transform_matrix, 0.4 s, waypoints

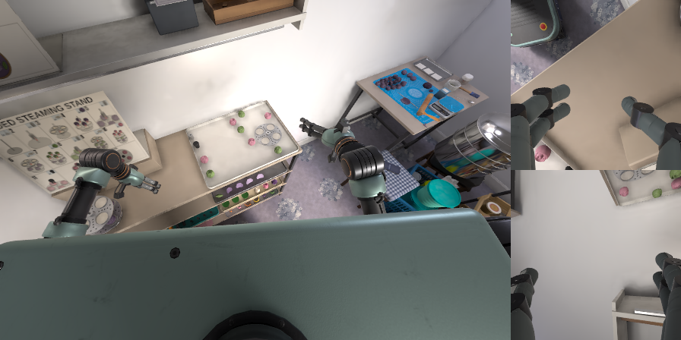R 500 -269 1199, 91 0 -42, 0 100 0, 126, tips 0 -75 146, 12 74 147, -12 74 147. L 389 428 987, 0 0 -100, 26 97 0, 57, tips 0 38 146, 12 -36 146, -12 -37 147. Base. Camera 115 -4 1658, 43 -3 -90, -7 -100 0
right matrix: -0.424 -0.002 0.906 0.500 -0.002 1.000 0.001 -0.269 -0.906 -0.001 -0.424 1.199; gripper: 0.126; thumb: 0.000 -0.075 0.146; index: 0.012 0.074 0.147; middle: -0.012 0.074 0.147
left matrix: -0.966 0.260 0.000 0.389 0.260 0.966 0.001 0.428 0.000 0.001 -1.000 0.987; gripper: 0.057; thumb: 0.000 0.038 0.146; index: 0.012 -0.036 0.146; middle: -0.012 -0.037 0.147
base: 0.000 0.000 0.000

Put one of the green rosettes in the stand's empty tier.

right matrix: -0.423 -0.002 0.906 0.500 -0.003 1.000 0.001 -0.269 -0.906 -0.002 -0.423 1.199
left matrix: -0.966 0.260 0.000 0.388 0.260 0.966 0.001 0.428 0.000 0.001 -1.000 0.988; gripper: 0.058; index: 0.012 -0.037 0.147; middle: -0.012 -0.036 0.146
base: -0.017 -0.026 -0.224
